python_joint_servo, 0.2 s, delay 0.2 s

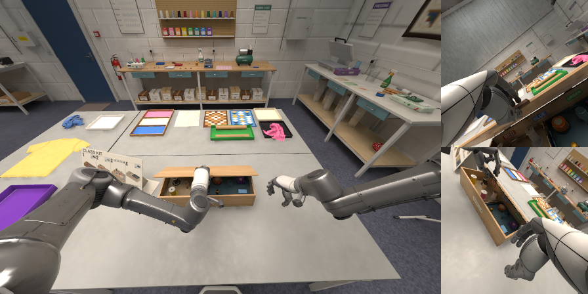R joints 81 76 -129 131 1 -34 97, 476 -251 250, -7 -3 -100, 87 48 -7, 51, tips 13 17 134, 25 85 135, 6 85 135, -11 43 71. L joints 55 38 -103 113 -24 -94 118, 590 70 255, 61 2 -79, -79 -2 -61, 12, tips 16 -36 134, 26 -64 135, 7 -64 136, -11 -43 72. Torso joints 937. Base. Head 0 41. Camera 140 -1 843, 75 0 -66, 0 -100 0
right.servo_j([1.406, 1.322, -2.257, 2.286, 0.015, -0.592, 1.693])
right.gripper.move(0.051)
right.move_thumb(0.013, 0.017, 0.134)
right.move_index(0.025, 0.085, 0.135)
right.move_middle(0.006, 0.085, 0.135)
right.move_ring(-0.011, 0.043, 0.071)
left.servo_j([0.966, 0.655, -1.803, 1.964, -0.425, -1.634, 2.055])
left.gripper.move(0.012)
left.move_thumb(0.016, -0.036, 0.134)
left.move_index(0.026, -0.064, 0.135)
left.move_middle(0.007, -0.064, 0.136)
left.move_ring(-0.011, -0.043, 0.072)
torso.move(0.937)
base.move(0.000, 0.000, 0.000)
head.move(0.000, 0.719)

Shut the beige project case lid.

right.servo_j([1.409, 1.323, -2.258, 2.287, 0.017, -0.592, 1.692])
right.move_thumb(0.013, 0.018, 0.134)
left.servo_j([0.889, 0.594, -1.885, 1.847, -0.613, -1.705, 2.138])
left.gripper.move(0.009)
left.move_thumb(0.017, -0.039, 0.134)
left.move_index(0.025, -0.064, 0.135)
left.move_middle(0.006, -0.065, 0.136)
torso.move(0.936)
